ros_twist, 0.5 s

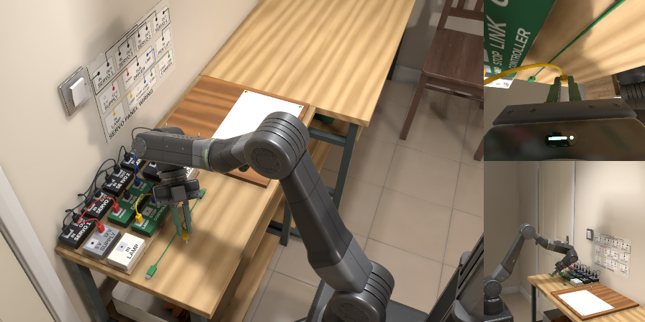R 514 16 41, -44 54 -71, -75 -66 -4, 14. Base. Camera 99 615 1045, 27 -63 -72, -91 -40 1

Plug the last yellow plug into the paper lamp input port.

twist: {linear: {x: 0.025, y: 0.043, z: 0.082}, angular: {x: -0.14, y: -0.65, z: 0.21}}
gripper: {position: 0.000}
cmd_vel: {linear: {x: 0.000, y: 0.000}, angular: {z: 0.000}}
